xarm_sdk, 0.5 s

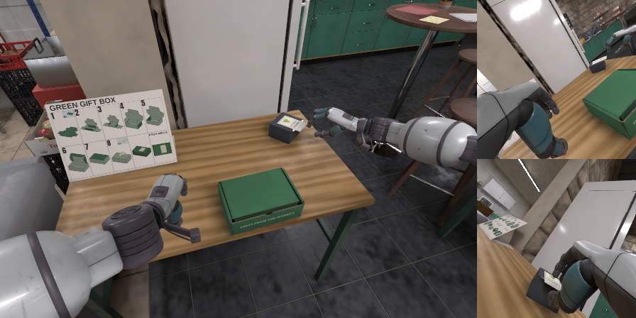R 888 -352 885, 55 43 -72, 57 44 70, 31, tips 22 32 153, 30 83 154, 6 83 155. L 595 234 958, 33 -8 -94, -91 23 -34, 57, tips 21 -19 153, 30 -97 155, 6 -97 154. Base. Camera 159 186 1505, 71 -20 -68, -28 -96 -1
right.set_servo_cartesian([887.6, -351.9, 884.7, 135.9, -0.2, 127.9])
right.set_gripper_position(219)
right.move_thumb(21.7, 32.3, 152.7)
right.move_index(29.6, 83.3, 154.3)
right.move_middle(5.9, 83.4, 154.9)
left.set_servo_cartesian([595.4, 234.1, 958.3, -160.0, 0.1, -104.1])
left.set_gripper_position(410)
left.move_thumb(21.3, -19.1, 153.2)
left.move_index(29.8, -96.7, 154.7)
left.move_middle(5.9, -97.2, 154.4)
base.move(0.0, 0.0, 0.0)

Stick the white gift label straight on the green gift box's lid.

right.set_servo_cartesian([906.0, -362.8, 881.9, 135.2, 0.1, 127.9])
right.move_thumb(21.8, 32.2, 152.7)
right.move_middle(5.9, 83.6, 154.5)
left.set_servo_cartesian([595.4, 234.0, 958.2, -160.1, 0.1, -104.0])
left.set_gripper_position(412)
left.move_thumb(21.0, -19.1, 153.2)
left.move_index(29.8, -97.2, 154.7)
left.move_middle(5.8, -97.1, 154.4)
base.move(0.1, 0.0, 0.0)
